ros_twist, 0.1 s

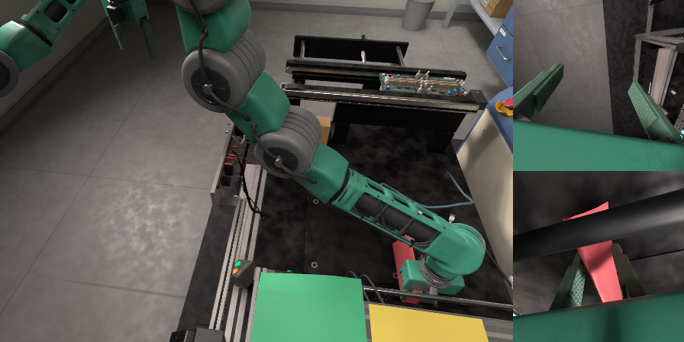R 67 -699 616, 0 0 -100, -37 93 0, 38. L 220 210 955, 2 -1 -100, -1 -100 1, 104. Base. Camera -380 -517 1411, 58 33 -74, 49 -87 0

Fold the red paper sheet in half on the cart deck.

right_twist: {linear: {x: 0.000, y: -0.005, z: -0.005}, angular: {x: 0.00, y: 0.00, z: 0.00}}
right_gripper: {position: 0.028}
left_twist: {linear: {x: 0.000, y: 0.000, z: 0.000}, angular: {x: 0.00, y: 0.00, z: 0.00}}
left_gripper: {position: 0.104}
cmd_vel: {linear: {x: 0.000, y: 0.000}, angular: {z: 0.00}}
